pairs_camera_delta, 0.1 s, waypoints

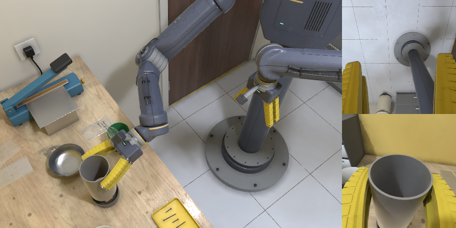R -232 182 1023, -76 64 -12, -62 -65 44, 85. L 281 -13 1127, 0 56 83, -67 -62 42, 110. Camera 1140, 0 -56 -83

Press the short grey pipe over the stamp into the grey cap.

R: position x=+0 y=+10 z=+14 rotation rx=+0.1 ry=+0.1 rz=+0.0 grip=-10 | L: position x=+0 y=+0 z=+0 grip=+1
